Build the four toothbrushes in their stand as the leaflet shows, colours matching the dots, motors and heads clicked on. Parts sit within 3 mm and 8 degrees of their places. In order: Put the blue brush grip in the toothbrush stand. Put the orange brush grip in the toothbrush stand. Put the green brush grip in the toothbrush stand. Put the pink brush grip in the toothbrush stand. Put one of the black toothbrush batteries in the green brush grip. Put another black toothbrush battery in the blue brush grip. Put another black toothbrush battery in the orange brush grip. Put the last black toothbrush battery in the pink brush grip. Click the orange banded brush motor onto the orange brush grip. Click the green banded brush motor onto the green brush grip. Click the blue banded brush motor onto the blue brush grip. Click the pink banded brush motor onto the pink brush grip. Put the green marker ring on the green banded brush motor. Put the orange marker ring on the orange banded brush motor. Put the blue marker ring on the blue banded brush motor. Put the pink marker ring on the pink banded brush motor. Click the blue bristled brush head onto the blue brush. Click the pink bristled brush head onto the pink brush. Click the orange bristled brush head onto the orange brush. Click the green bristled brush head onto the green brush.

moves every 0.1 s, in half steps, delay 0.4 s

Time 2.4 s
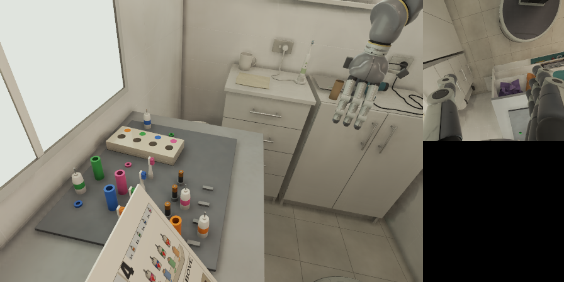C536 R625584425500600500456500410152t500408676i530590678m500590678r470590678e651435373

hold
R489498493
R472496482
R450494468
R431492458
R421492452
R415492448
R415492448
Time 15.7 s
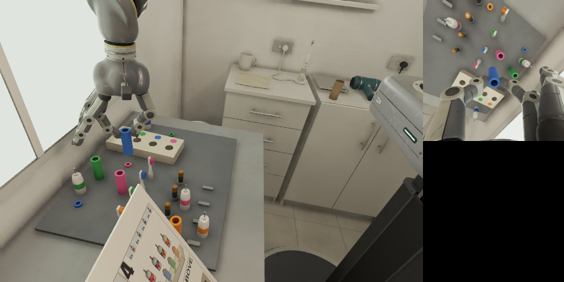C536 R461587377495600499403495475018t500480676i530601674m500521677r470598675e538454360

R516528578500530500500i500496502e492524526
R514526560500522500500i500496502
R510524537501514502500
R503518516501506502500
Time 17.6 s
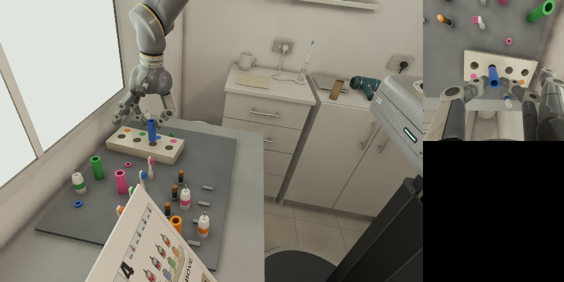C536 R468601406495600501401495513018t500479676i530596676m500521677r470595676e535464372

R500516500
R499516498
R501516497
R500514500
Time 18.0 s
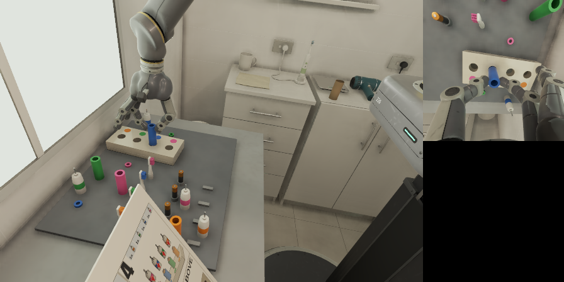C536 R468605406495600501401495513018t500480676i530596676m500521677r470595676e533467373

R500510500
hold
R500500500
hold
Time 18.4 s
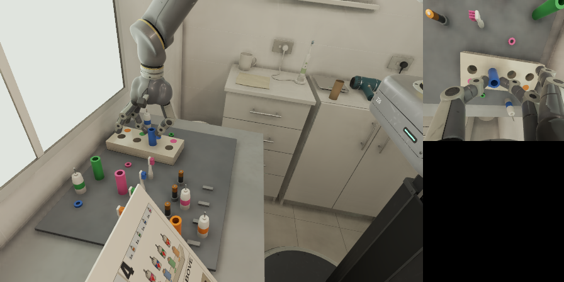C536 R468609406495600501401495513018t500479676i530596676m500521677r470595676e532469373

hold
Rt500505499m500493498
Rt500501500m500499500
Rt500498500m500501500
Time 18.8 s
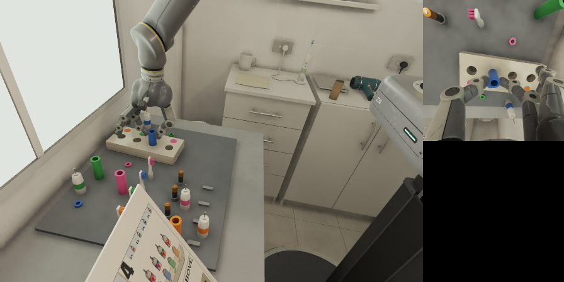C536 R468609406495600501401495513018t500480676i530596676m500521677r470595676e532470373

Rt500497500m500503500
Rt500496500m500504500
Rt500492500i500508496m500507500r500509496
Ri500517490m500505500r500517491
Ri500522486r500517491
Ri500519487r500516489
Ri500513490r500514489
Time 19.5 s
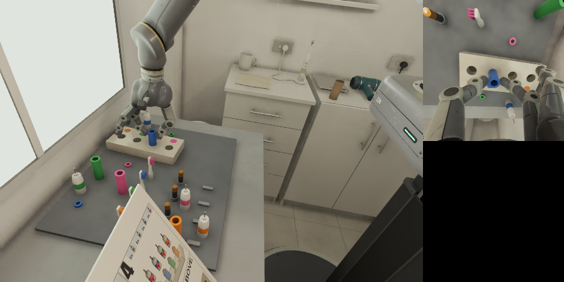C536 R468609406495600501401495513024t500477676i530596676m500524678r470595676e532470373

R502490499i500508494r500512491
R501472497500502500500i500505496
R506456484500506500500r500504497
R516454462497514499500r500501499
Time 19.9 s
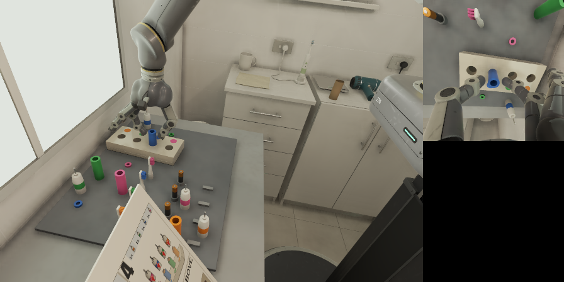C536 R468609406495600501401495513035t500470676i530616664m500529678r470612667e532470373

R520460443496522500500
R525470429494528501500
R530480425494530501500
R531488422494530501500
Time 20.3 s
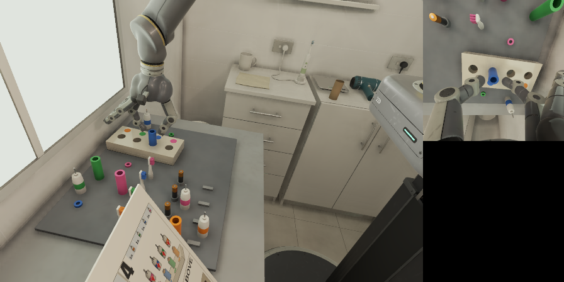C536 R468604405495600501401495515036t500470676i530625657m500529678r470624657e534465371

R528494421495528502500
R528498421495528502500
R531500422494530501500
R529502423495530502500
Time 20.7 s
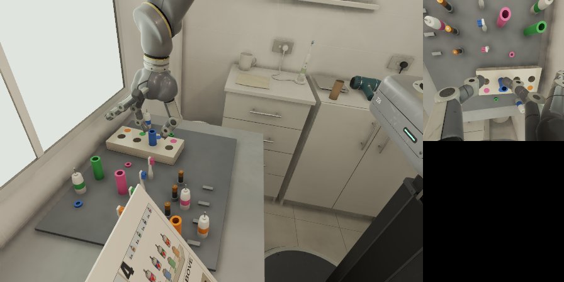C536 R474597390493600498406494535036t500470676i530625657m500529678r470624657e538455363

R529504423495528502500
R531506422495528502500
R529506423495530504500
R529506423495530504500
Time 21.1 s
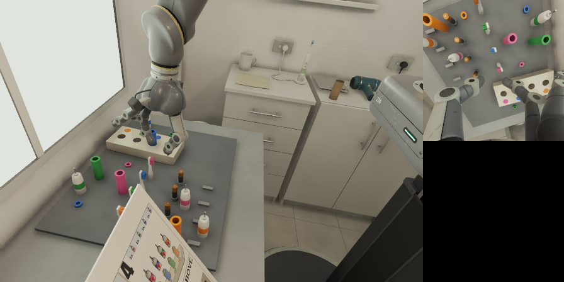C536 R480596373491599496417495556036t500470676i530625657m500529678r470624657e541448354

R530508421495530504500
R530510421496528506500
R530512425496528506500
R528510430497526503500
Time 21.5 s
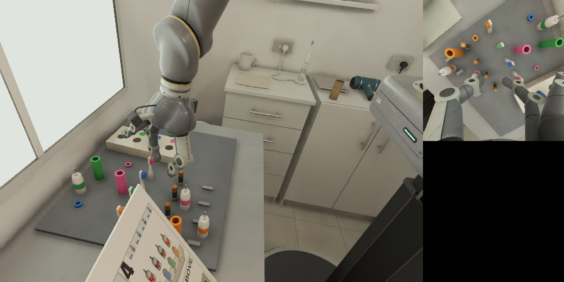C536 R486597356487599495432494573036t500470676i530625657m500529678r470624657e544444345

R522510442497522503500
R515510456497516503500
R509508476499508503500
R505510491500502500500
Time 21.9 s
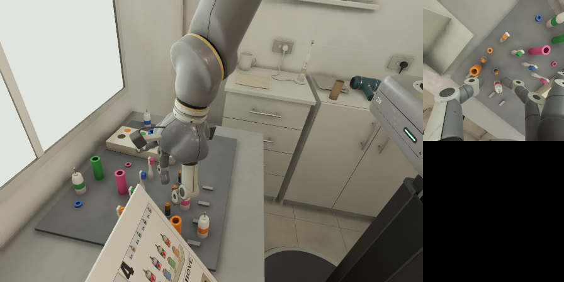C536 R493600337481598496453495588036t500470676i530625657m500529678r470624657e547442333

R503508497
hold
hold
R500508500
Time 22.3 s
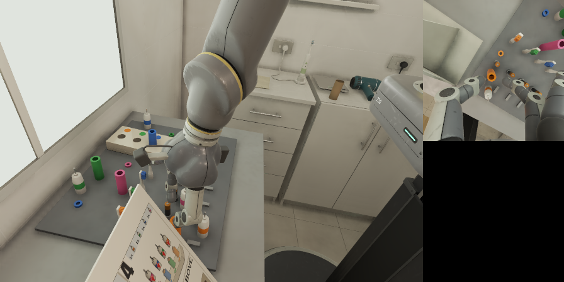C536 R496602329479598497462494592036t500470676i530625657m500529678r470624657e547442330

R500518500
R501526502
R501528502
R503528501
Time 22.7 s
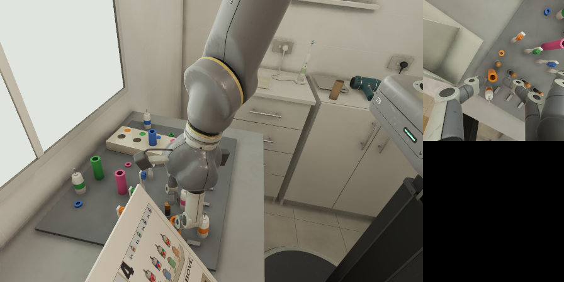C536 R496603328479598497462495592036t500470676i530625657m500529678r470624657e546443330

R500524500
R500518500
R500512500
hold
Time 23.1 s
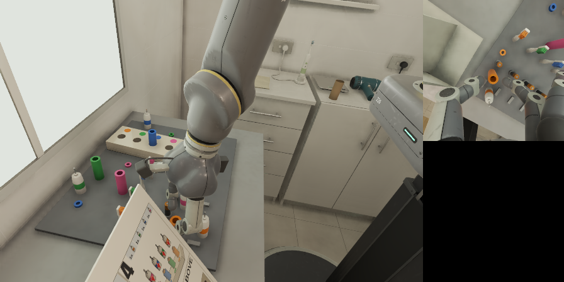C536 R496608329479598497462495592036t500470676i530625657m500529678r470624657e542447333

hold
hold
R505504502496500506500
R505502502495500513500
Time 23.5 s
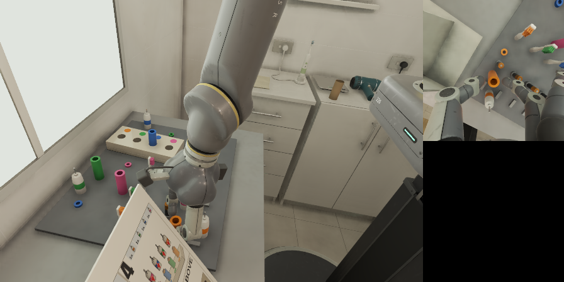C536 R496612329479598497462495592036t500470676i530625657m500529678r470624657e539450336

R500498504496500511500
R497496499
R498500495498500501500
R499500498
